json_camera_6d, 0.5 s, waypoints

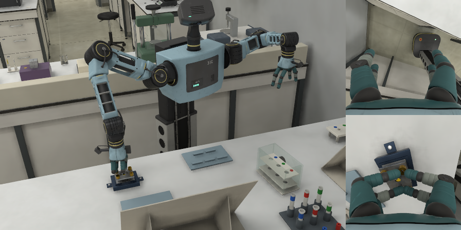R -214 235 1545, 7 87 48, -2 -48 88, 5, tips 19 -12 109, 19 9 109, -19 5 107, -19 -5 108. L 565 -170 1883, 4 88 48, -81 31 -50, 112, tips 19 66 131, 19 -66 131, -19 -66 131, -19 66 131. Base. Camera 988, -4 -88 -48
{"right": {"position": [-0.214, 0.235, 1.545], "rotation": [-0.997, 0.071, 0.019, -0.017, -0.481, 0.876], "gripper": 0.005, "thumb": [0.019, -0.012, 0.109], "index": [0.019, 0.009, 0.109], "middle": [-0.019, 0.005, 0.107], "ring": [-0.019, -0.005, 0.108]}, "left": {"position": [0.565, -0.170, 1.883], "rotation": [0.590, 0.369, -0.718, -0.806, 0.312, -0.502], "gripper": 0.112, "thumb": [0.019, 0.066, 0.131], "index": [0.019, -0.066, 0.131], "middle": [-0.019, -0.066, 0.131], "ring": [-0.019, 0.066, 0.131]}, "base": [0.000, 0.000, 0.000]}

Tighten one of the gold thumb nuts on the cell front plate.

{"right": {"position": [-0.215, 0.237, 1.543], "rotation": [-0.992, 0.011, 0.126, 0.105, -0.485, 0.868], "gripper": 0.000, "thumb": [0.019, -0.011, 0.109], "index": [0.019, 0.009, 0.109], "middle": [-0.019, 0.004, 0.107], "ring": [-0.019, -0.004, 0.108]}, "left": {"position": [0.565, -0.170, 1.883], "rotation": [0.590, 0.369, -0.718, -0.806, 0.313, -0.502], "gripper": 0.112, "thumb": [0.019, 0.066, 0.131], "index": [0.019, -0.066, 0.131], "middle": [-0.019, -0.066, 0.131], "ring": [-0.019, 0.066, 0.131]}, "base": [0.000, 0.000, 0.000]}
